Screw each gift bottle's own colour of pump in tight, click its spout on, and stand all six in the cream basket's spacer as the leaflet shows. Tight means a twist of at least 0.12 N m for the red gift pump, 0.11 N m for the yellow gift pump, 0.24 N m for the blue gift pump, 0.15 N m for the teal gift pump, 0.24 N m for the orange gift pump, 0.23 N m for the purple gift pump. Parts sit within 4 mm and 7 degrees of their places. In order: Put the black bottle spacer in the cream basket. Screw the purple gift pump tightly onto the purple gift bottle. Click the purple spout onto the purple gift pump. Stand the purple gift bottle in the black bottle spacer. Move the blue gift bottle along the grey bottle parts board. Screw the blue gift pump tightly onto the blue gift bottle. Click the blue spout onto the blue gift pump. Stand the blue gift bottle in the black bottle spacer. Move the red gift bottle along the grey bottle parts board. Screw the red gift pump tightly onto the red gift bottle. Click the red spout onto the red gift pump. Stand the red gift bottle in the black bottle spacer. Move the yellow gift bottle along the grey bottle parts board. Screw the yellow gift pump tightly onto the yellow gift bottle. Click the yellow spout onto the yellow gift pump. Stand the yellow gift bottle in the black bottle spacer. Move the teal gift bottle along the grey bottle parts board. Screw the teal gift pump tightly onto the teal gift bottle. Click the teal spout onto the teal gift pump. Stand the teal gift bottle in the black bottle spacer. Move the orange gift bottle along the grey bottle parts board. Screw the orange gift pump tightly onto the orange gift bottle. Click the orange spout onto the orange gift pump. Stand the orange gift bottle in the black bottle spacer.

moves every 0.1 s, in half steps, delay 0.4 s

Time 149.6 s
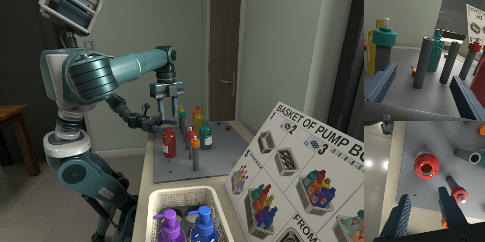C520 R482566429500600500583500556042e448519361 L482591473591501458458500409080e394586560

R500528500500488500500
R499520498500492500500
R500510500
hold
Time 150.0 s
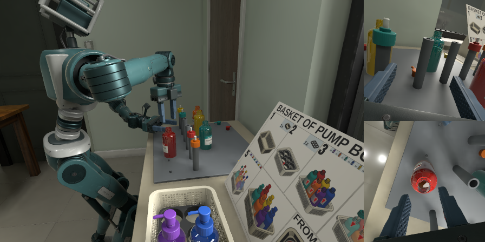C520 R481571434500600501572499569042e455521364 L481591473591501458458500409080e394586560

hold
hold
R499504498
R501510497
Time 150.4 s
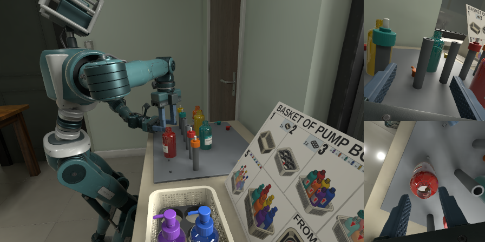C520 R481575434500600501569500573042e454520364 L481591473591501458458500409080e394586560

R501518497
R500524500
R500522500
R500518500
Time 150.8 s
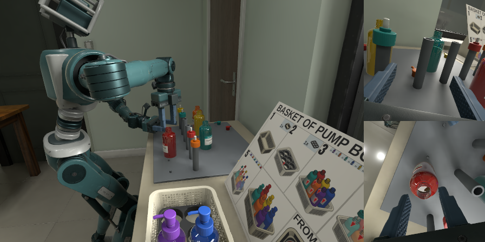C520 R481576434500600501569499573042e454520364 L482591473591500458458500409080e394586560

R500514500
R500512500
hold
hold
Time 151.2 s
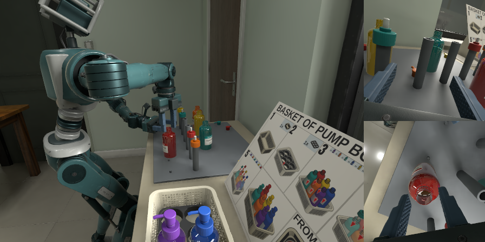C520 R481580434500600501569500573042e454520364 L482591473591501458458500409080e394586560

R500500500500500500460
R500500500500500500460
R500500500500500500462
hold
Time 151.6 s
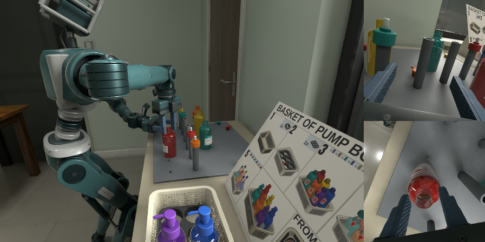C520 R481582434500600501569500573042e454520364 L482591473591501458458500409080e394586560

hold
hold
hold
hold
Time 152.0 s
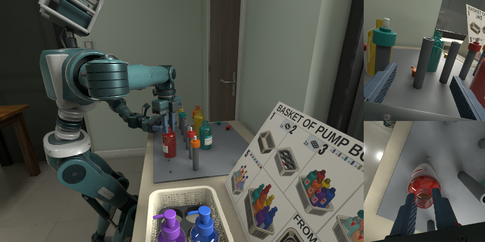C520 R481582434500600501569500573024e454520364 L482591473591501458458500409080e394586560

R500488500
R500474500500498500500
R500456500500496500500
R500442500500494500500
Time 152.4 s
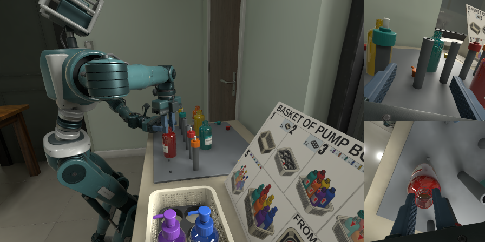C520 R481582434500600501569500573023e454520364 L482591473591501458458500409080e394586560

R499428503500492500500e507512501
R498422505500488500500
R500424518500484500500
R498438537500482500500
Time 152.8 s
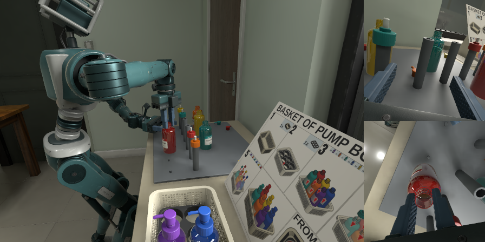C520 R481575434500600501567500574023e454520364 L482591473591501458458500409080e394586560

R498464563500480500500
R495488585500480500500
R492500593500478500500
R491500591500478500500
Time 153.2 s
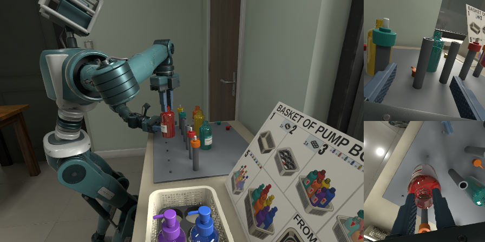C520 R481560437500600501560499580023e458522366 L481591473591500458458500409080e394586560

R491498587502478499500e566508590
R493500586503480501500e552490584
R491512578501478502500e539482570
R492532566500478500500
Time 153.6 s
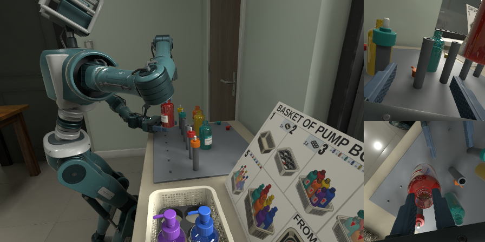C520 R480557454500600500546500589023e477527381 L482591473591501458458500409080e394586560

R495554536502482499500
R496570511502486499500
R498572496500492500500e493522486
R499564498500496500500
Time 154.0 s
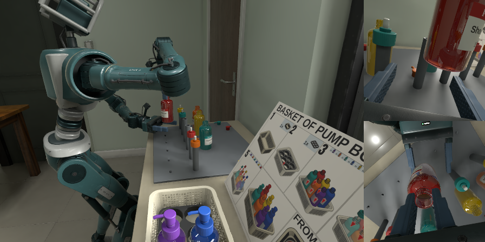C520 R478558470499600500534500594023e490526400 L482591473591500458458500409080e393585560

R500552500
R502542499
R502530499
R501520502
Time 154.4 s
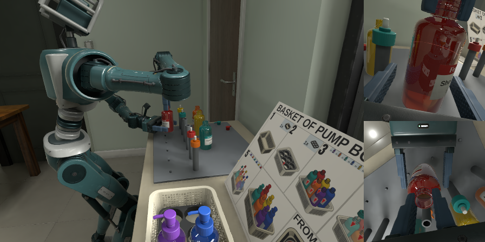C520 R478573474500600501523499597023e491531402 L481591473591501458458500409080e393586560

hold
hold
R500500500
hold
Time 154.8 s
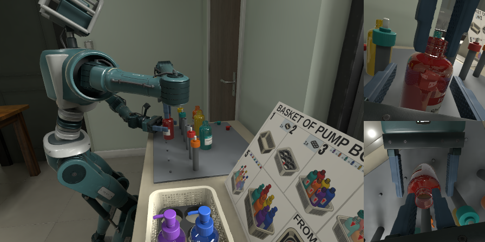C520 R478581475500600501523499597023e490534401 L482591473591501458458500409080e394586560

hold
hold
L500500500500500500460
L500500500500500500460
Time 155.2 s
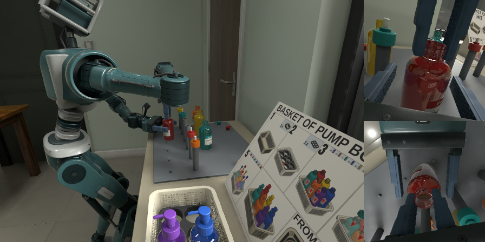C520 R478582475500600501523499597023e490535401 L482591473591501458458500409080e394586560

L500500500500500500460
L500500500500500500460
L500500500500500500460
L500500500500500500490
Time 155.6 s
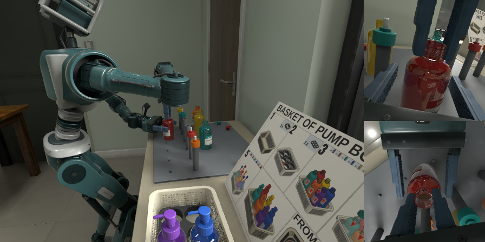C520 R478582475500600501523499597023e490535401 L481591473591501458458500409071e394586560

R500502500500500500522 L500500500500500500490
L500500500500500500490
hold
hold
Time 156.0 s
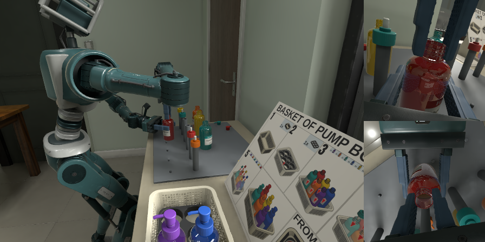C520 R478582475500600501523499597023e490535401 L481591473591501458458500409053e394586560

hold
hold
R500498500
R500488500500498500500
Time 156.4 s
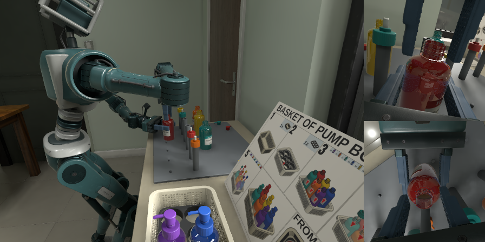C520 R478582475500600501523499597045e490535401 L481591473591500458458500409053e394586560

R501476502500496500500
R502464499500492500500
R502456495500490500500
R512460479500484500500
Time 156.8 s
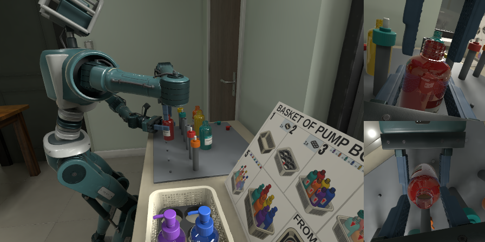C520 R478582475500600501523499597045e490535401 L481591473591500458458500409053e394586560

R524470459500476500500
R532484442500474500500
R533496435498474501500
R537500430498472501500
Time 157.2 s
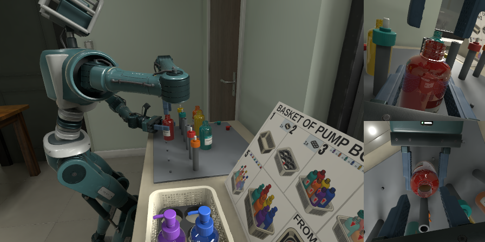C520 R478574474500600501516499599045e490532401 L481591473591500458458500409053e394586560

R539500430500472500500
R537498430500472500500
R535498431500472500500
R533500430500472500500
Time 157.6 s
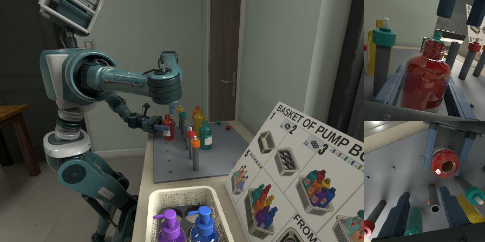C520 R485571462499600501497499600045e484530389 L481591473591501458458500409053e394586560

R534500430499472498500
R536498429499472498500
R535500431498472501500
R533510439498474501500
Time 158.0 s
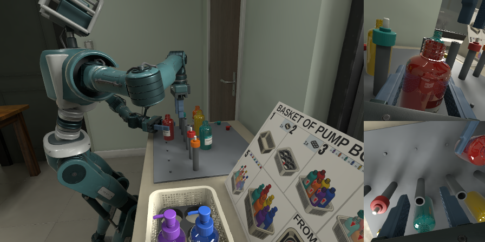C520 R492571447499600501477499597045e473527376 L481591473591501458458500409053e394586560

R527520451499478498500
R515534471499484498500
R503544492500492500500
R498544501500496500500
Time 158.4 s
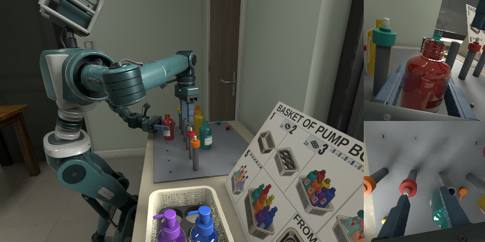C520 R500571432499600501457499590045e462524368 L481591473591501458458500409053e394586560

R498536501
R502528499
R503520501500498500500
R501512502
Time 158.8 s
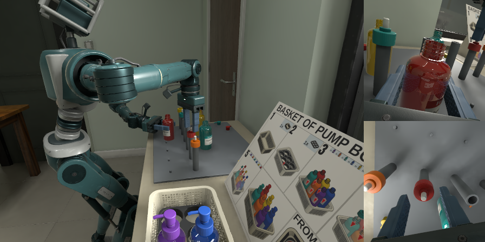C520 R502578427499600500449499586045e458522366 L481591473591501458458500409053e394586560

R500504500
hold
hold
R499500498
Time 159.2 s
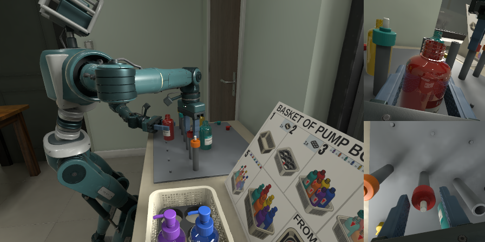C520 R502584427499600500447499585045e458523366 L481591473591501458458500409053e394586560

R499500498500500500494
R499500498
R500500500500500500494
R500500500500500500494
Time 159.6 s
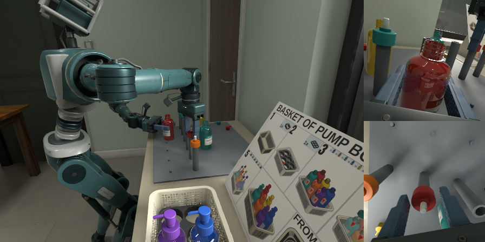C520 R502585427499600500447499585045e458523366 L481591473591501458458500409053e394586560

R500500500500500500494
R500500500500500500494
hold
hold
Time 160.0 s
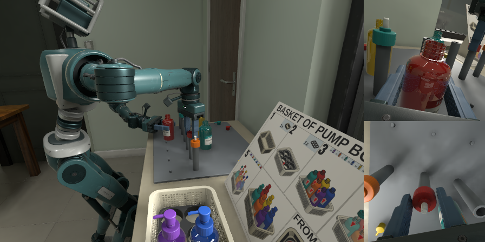C520 R502584427499600500447499585036e458522366 L481591473591501458458500409053e394586560

R500498500500500500494
R500484500
R500468500
R500450500
